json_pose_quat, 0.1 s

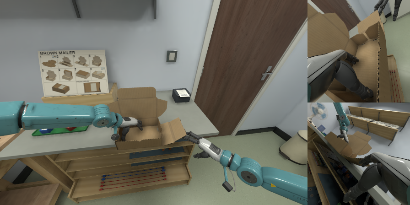R 447 -230 878, 56 43 -71, 56 44 71, 96, tips 15 -12 123, 21 106 124, 4 105 125. L 544 55 895, 2 -1 -100, -62 78 -2, 96, tips 15 9 122, 21 -104 125, 4 -106 125. Base. Head -7 34. Camera 167 -12 1350, 82 -11 -56, -13 -99 0
{"right": {"position": [0.447, -0.230, 0.878], "rotation": [0.169, 0.405, 0.831, 0.343], "gripper": 0.096, "thumb": [0.015, -0.012, 0.123], "index": [0.021, 0.106, 0.124], "middle": [0.004, 0.105, 0.125]}, "left": {"position": [0.544, 0.055, 0.895], "rotation": [0.007, -0.328, 0.945, -0.010], "gripper": 0.096, "thumb": [0.015, 0.009, 0.122], "index": [0.021, -0.104, 0.125], "middle": [0.004, -0.106, 0.125]}, "base": [0.000, 0.000, 0.000], "head": [-0.128, 0.595]}

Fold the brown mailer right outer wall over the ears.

{"right": {"position": [0.450, -0.211, 0.912], "rotation": [0.137, 0.422, 0.819, 0.365], "middle": [0.005, 0.107, 0.125]}, "left": {"position": [0.542, 0.057, 0.887], "rotation": [0.001, -0.327, 0.945, 0.001], "thumb": [0.014, 0.008, 0.123], "index": [0.021, -0.106, 0.125], "middle": [0.004, -0.102, 0.126]}}
